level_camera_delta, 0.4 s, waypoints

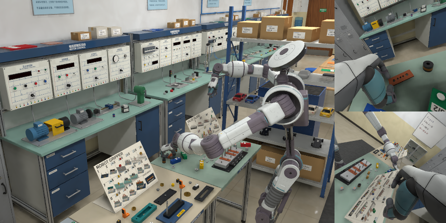R 388 785 2557, 0 100 0, -55 0 -84, 22, tips 24 29 133, 25 88 135, 9 54 92. L 6 1170 2175, 8 98 19, 93 0 -38, 11, tips 24 -35 133, 26 -77 135, 9 -55 91. Base. Camera 1169, 0 34 94, 100 0 0

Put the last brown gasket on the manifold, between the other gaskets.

R500500500500500500501t500500500i500500500m500499500 L500500500500500500489t500497499i501505498m500500495 B500500500
